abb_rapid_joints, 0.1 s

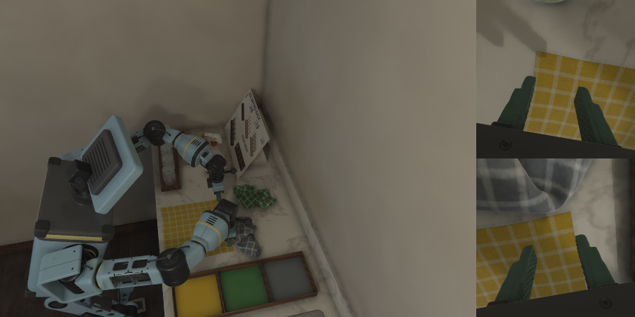R joints 124 17 -103 67 -77 84 49, 608 -109 67, 0 0 -100, 0 -100 0, 44. L joints 132 18 -118 69 -66 76 44, 608 135 68, 0 0 -100, -1 -100 0, 44. Torso joints 424. Base. Camera 458 -922 1396, 16 68 -71, 98 -22 1
T_ROB_R: MoveAbsJ [124.5,16.6,-103.3,66.8,-77.4,84.2,48.6], vmax, fine, tool0;
T_ROB_R: g_MoveTo 44.0;
T_ROB_L: MoveAbsJ [132.5,17.5,-117.8,69.1,-65.6,76.1,43.8], vmax, fine, tool0;
T_ROB_L: g_MoveTo 44.2;
Set_torso [423.6];
Set_base [0.0,0.0,0.0];

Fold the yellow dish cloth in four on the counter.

T_ROB_R: MoveAbsJ [122.2,15.2,-103.8,64.0,-78.2,82.5,47.3], vmax, fine, tool0;
T_ROB_R: g_MoveTo 54.0;
T_ROB_L: MoveAbsJ [130.8,16.0,-120.0,66.6,-65.0,73.7,42.8], vmax, fine, tool0;
Set_torso [422.6];
Set_base [0.1,0.0,0.0];
